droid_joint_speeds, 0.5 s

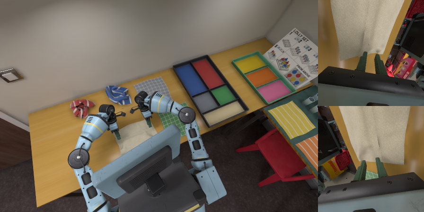R joints 136 16 -109 63 -48 107 -44, 522 -121 877, -59 0 -81, 81 0 -59, 28. L joints 134 13 -107 61 -47 107 -42, 521 98 877, -60 -1 -80, -80 1 60, 23. Torso joints 293. Base. Camera 133 23 1943, 41 -22 -89, -40 -91 4

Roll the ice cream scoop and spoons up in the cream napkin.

[0.27, 0.29, 0.04, 0.76, -0.30, -0.49, 0.35, 0.44, 0.11, 0.21, 0.10, 0.30, -0.12, -0.35, 0.05, 0.91, 0.000, 0.000, 0.000, 0.000]
